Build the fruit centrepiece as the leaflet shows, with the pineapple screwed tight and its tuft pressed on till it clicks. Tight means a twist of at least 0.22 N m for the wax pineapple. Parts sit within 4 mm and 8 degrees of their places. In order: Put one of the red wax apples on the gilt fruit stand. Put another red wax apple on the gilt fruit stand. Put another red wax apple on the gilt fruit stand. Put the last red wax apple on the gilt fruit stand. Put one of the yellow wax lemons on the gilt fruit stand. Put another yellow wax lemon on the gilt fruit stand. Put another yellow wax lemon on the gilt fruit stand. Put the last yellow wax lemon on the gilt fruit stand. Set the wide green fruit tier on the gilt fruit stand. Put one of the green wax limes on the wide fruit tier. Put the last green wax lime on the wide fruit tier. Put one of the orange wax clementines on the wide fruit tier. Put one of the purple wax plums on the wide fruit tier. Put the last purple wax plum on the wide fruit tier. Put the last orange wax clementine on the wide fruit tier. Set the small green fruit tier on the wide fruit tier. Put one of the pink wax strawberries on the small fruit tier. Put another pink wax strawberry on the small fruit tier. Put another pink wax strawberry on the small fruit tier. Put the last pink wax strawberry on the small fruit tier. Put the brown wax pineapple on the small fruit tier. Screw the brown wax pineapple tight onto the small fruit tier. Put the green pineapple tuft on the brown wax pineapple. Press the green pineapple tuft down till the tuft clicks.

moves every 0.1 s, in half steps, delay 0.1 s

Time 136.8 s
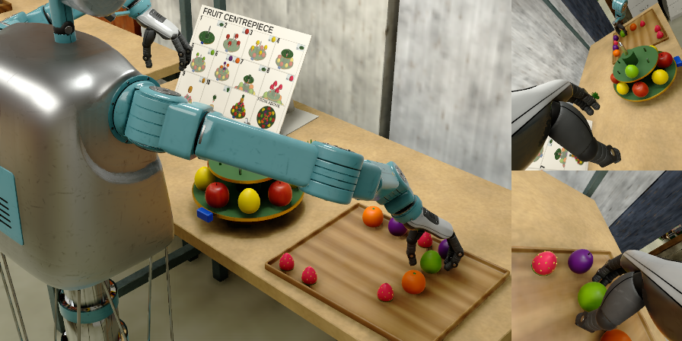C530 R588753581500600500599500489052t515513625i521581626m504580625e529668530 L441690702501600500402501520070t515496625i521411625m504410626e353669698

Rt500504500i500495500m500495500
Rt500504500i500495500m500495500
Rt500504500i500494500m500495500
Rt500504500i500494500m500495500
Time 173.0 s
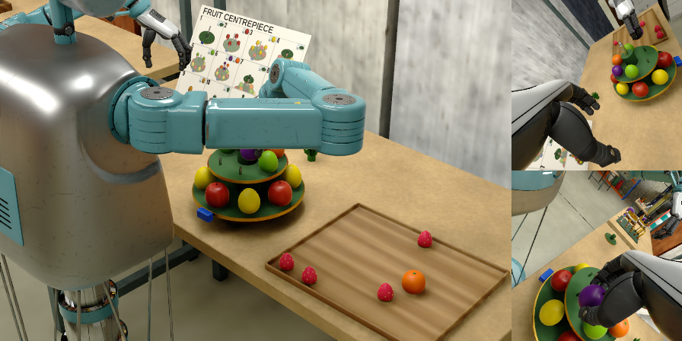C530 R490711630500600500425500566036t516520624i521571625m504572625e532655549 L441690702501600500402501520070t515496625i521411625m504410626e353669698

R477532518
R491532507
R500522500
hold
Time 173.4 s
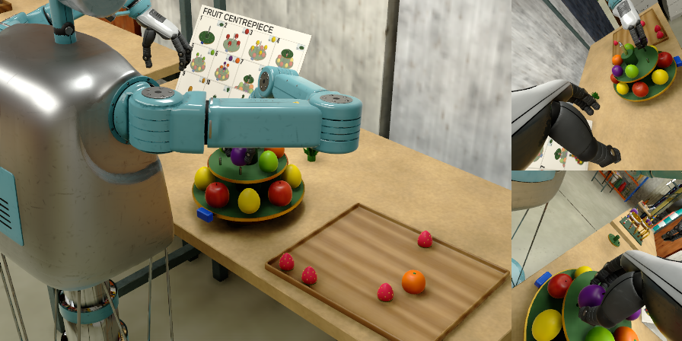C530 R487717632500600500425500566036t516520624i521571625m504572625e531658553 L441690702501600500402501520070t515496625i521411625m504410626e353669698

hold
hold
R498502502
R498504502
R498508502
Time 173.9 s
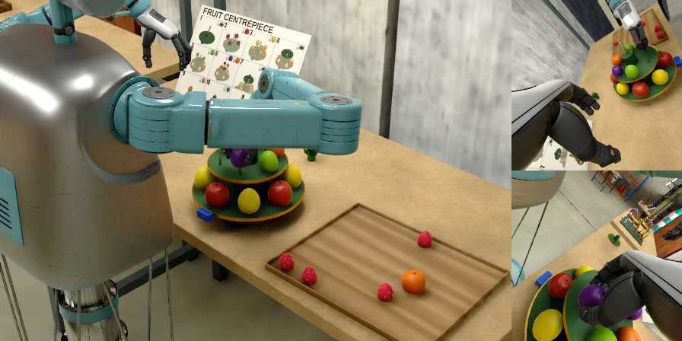C530 R487718632500600500425500566036t516520624i521571625m504572625e531658553 L441690702501600500402501520070t515496625i521411625m504410626e353669698

R498510500
R498512500t500519496m501492498
R500516500
R500518500e498502502
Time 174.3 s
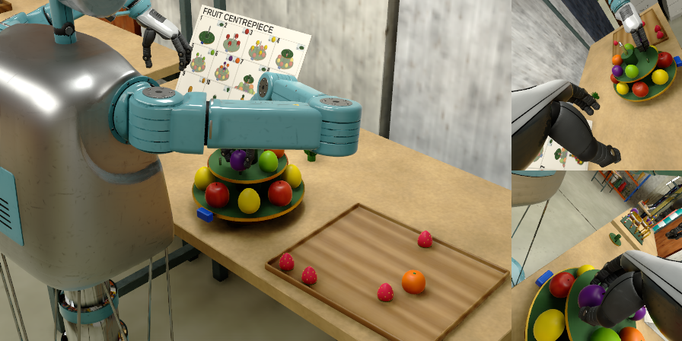C530 R486720632500600500425500566036t515520624i521571625m504572625e531659553 L441690702501600500402501520070t515496625i521411625m504410626e353669698

R500516500e498500502
R500516500
R500518500
hold
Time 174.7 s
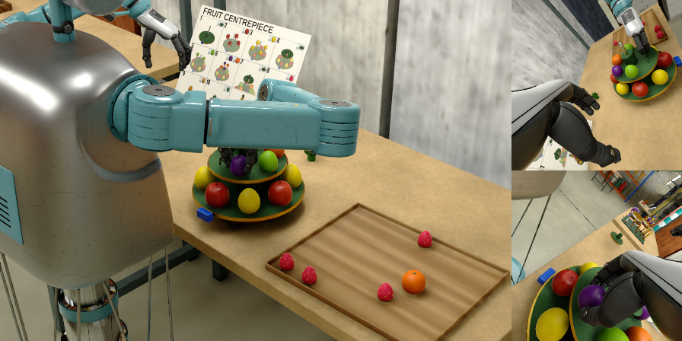C530 R486724632500600500425500566036t515520624i521571625m504572625e531660553 L441690702501600500402501520070t515496625i521411625m504410626e353668697

R502506500
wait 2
Rt501515497i499491498m500494498
Rt500505499i500497499m500498499
Rt500499500i500501500m500501500
Rt500499500
Rt500499500i500502500m500502500
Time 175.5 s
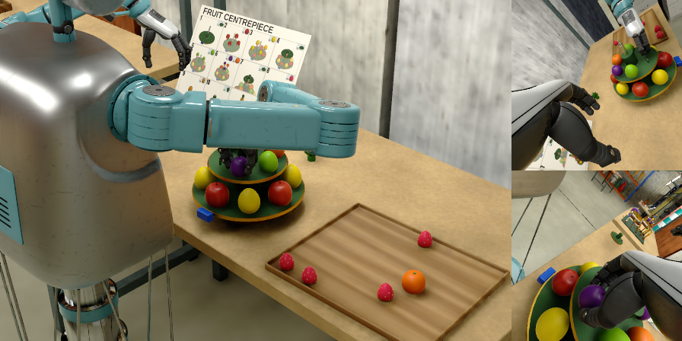C530 R486724632500600500425500566039t515518624i521572625m504573625e531660553 L441690702501600500402501520070t515496625i521411625m504410626e353668697

Rt500498500i500502500m500502500
Rt500495500i500506500m500506500
Rt500491500i500511500m500510500
Rt500493500
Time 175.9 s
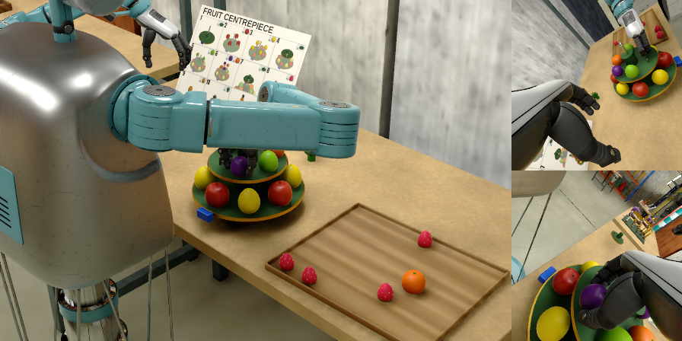C530 R487725632500600500425500566047t515515624i521576625m504577625e531660553 L441690702501600500402501520070t515496625i521411625m504410626e353668697

Ri500506500m500505500
Rt500499500
hold
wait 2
R500480500
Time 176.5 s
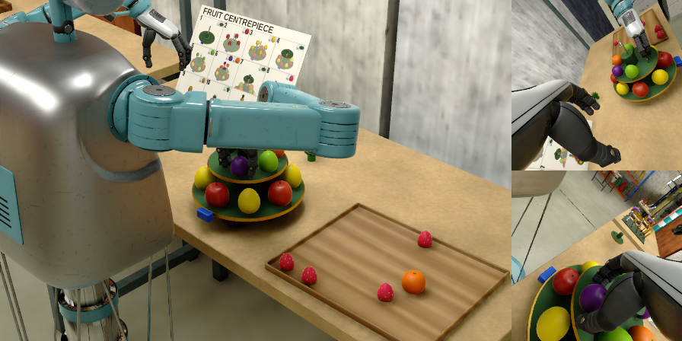C530 R487725632500600500425500566060t514509624i521584625m504584625e531660553 L441690702501600500402501520070t515496625i521411625m504410626e353668697

R504460498
R517446491500502500500
R529446482500504500500
R553466468500510500500
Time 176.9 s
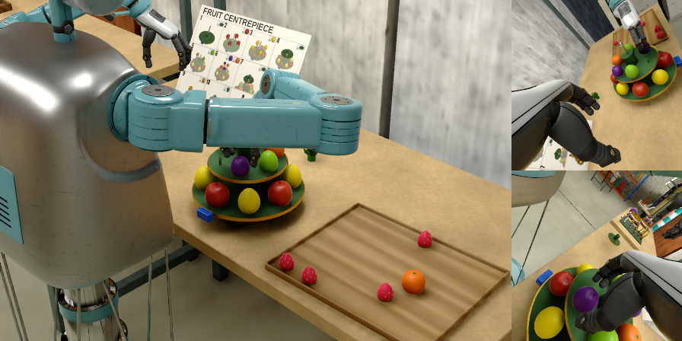C530 R489716631500600500425500567060t515509624i521584625m504584625e531657551 L441690702501600500402501520070t515496625i521411625m504410626e353668697

R571494455500516500500
R578512450500520502500e500496424
R578518448498520500500
R578520446498518500500
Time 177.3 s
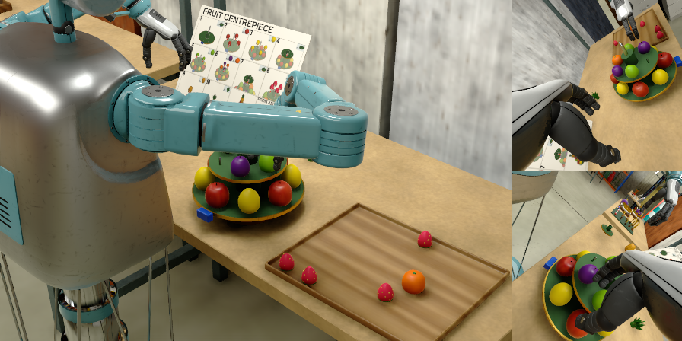C530 R505715620500600500435500576060t515509624i521584625m504584625e531655534 L441690702501600500402501520070t515496625i521411625m504410626e353669698

R579520442500518500500
R577520439500520500500
R575520437500520500500
R573520439498520500500
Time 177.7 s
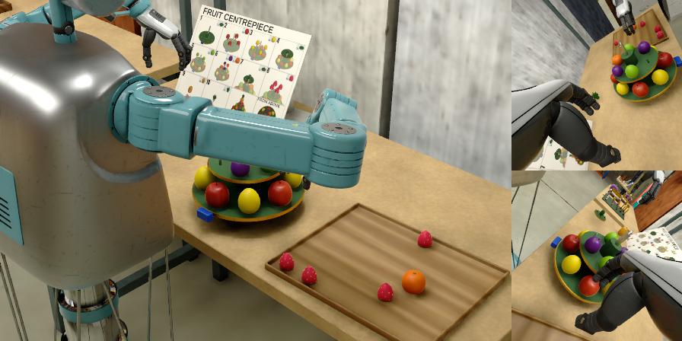C530 R519719609500600500445500583060t515509624i521584625m504584625e529656523 L441690702501600500402501520070t515496625i521411625m504410626e353669698

R573520441498518500500
R576518443500518498500
R579520442500520498500
R577520441500520500500
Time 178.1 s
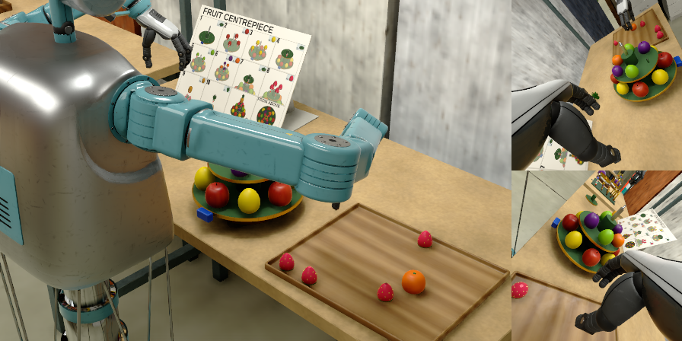C530 R537724595500600500459500591060t515509624i521584625m504584625e524656511 L441690702501600500402501520070t515496625i521411625m504410626e353669698

R576518443500518500500
R576518443500518500500
R575520441498520500500
R577518441498520500500
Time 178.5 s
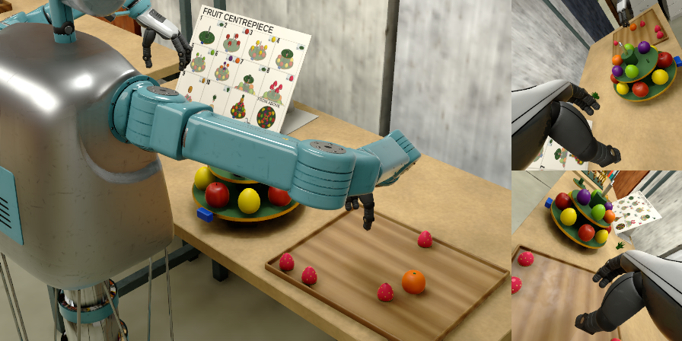C530 R553728582500600500472500596060t515509624i521584625m504584625e522656507 L441690702501600500402501520070t515496625i521411625m504410626e353669698

R576518443500520498500e502498502
R576524445500520498500
R574534445500520498500
R557556456498518500500
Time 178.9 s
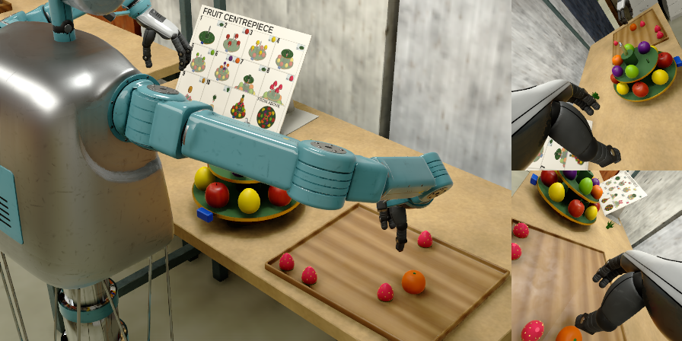C530 R567732571500600500484500599060t515509624i521584625m504584625e523656508 L441690702501600500402501520070t515496625i521411625m504410626e352668697

R542570471498516500500
R525574484
R513570491500504498500
R504560496
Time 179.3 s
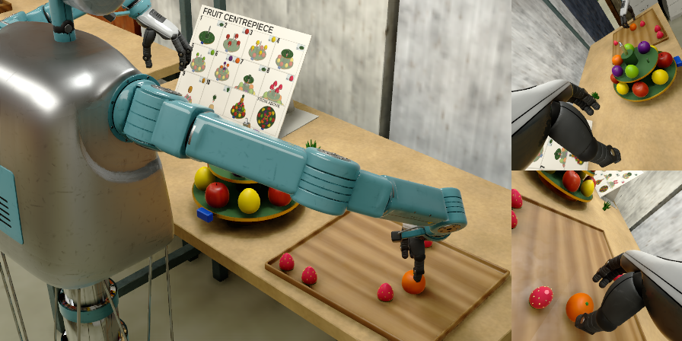C530 R575746566499600500493500600060t515509624i521584625m504584625e525663514 L441690702501600500402501520070t515496625i521411625m504410626e352668697

R500546500
R500526500
hold
hold
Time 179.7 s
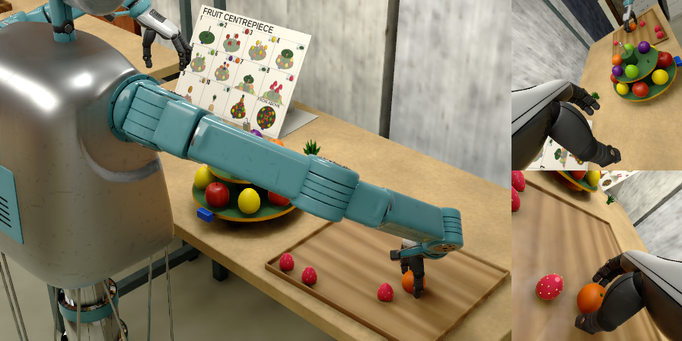C530 R575754565500600500494500600060t515509624i521584625m504584625e525669518 L441690702501600500402501520070t515496625i521411625m504410626e353668697

hold
Rt501506500i500494500m500495500
hold
Rm500495500
Rt500504500i500495500m500495500
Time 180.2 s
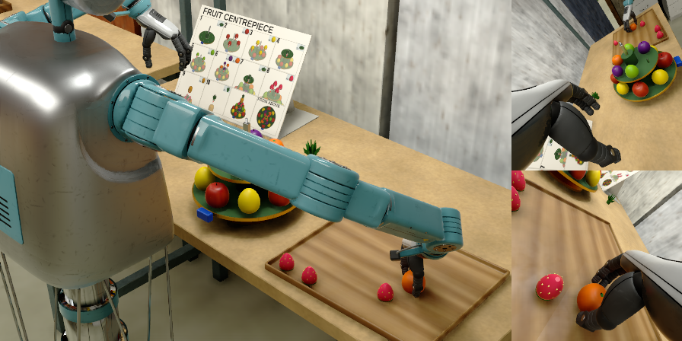C530 R575754565500600500494500600051t515514624i521579625m504580625e525669518 L441690702501600500402501520070t515496625i521411625m504410626e353668697

Rt500504500i500495500m500495500
Rt500504500m500495500
Rt500499500i500501500m500495500
Rt500503500i500499500m500499500
Rt500511498i500494499m500498499
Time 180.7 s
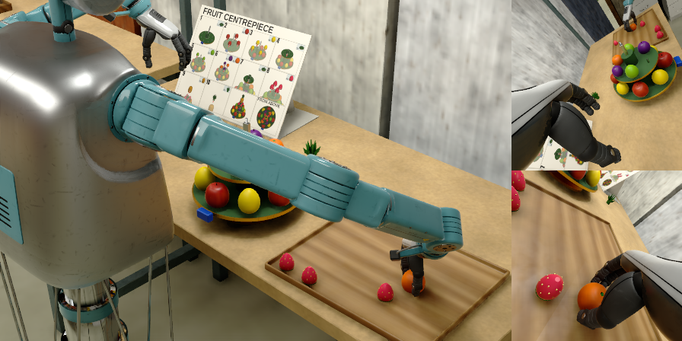C530 R575754565500600500494500600045t515515625i521575625m504574625e525669518 L441690702501600500402501520070t515496625i521411625m504410626e353668697

Rt501520496i499489498m500496498
Rt501520496i499488498m500494498
Rt501519496i499487497m500492498
hold
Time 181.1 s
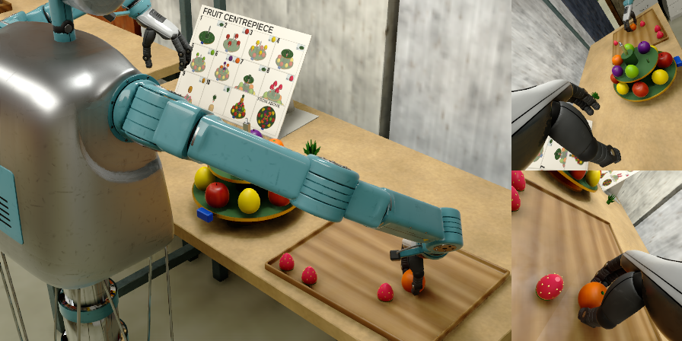C530 R575754565500600500494500600041t515519624i521574625m504575625e525669518 L441690702501600500402501520070t515496625i521411625m504410626e353668697

hold
R500482500t501519496
R500464498
R500450498
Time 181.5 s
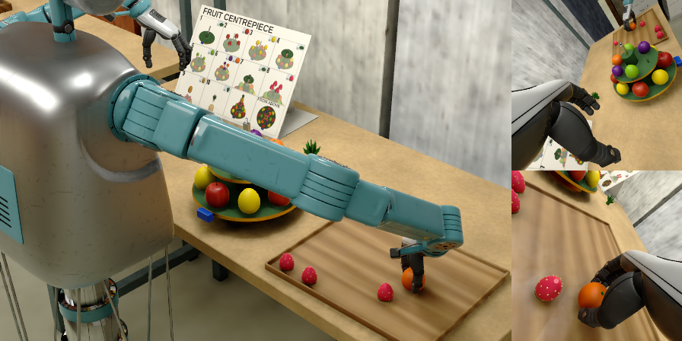C530 R575752565500600500494500600041t515518624i521574625m504574625e525668517 L441690702501600500402501520070t515496625i521411625m504410626e353668697

R498442500
R494426504500498500500
R485418509500494500500
R466428524500492502500
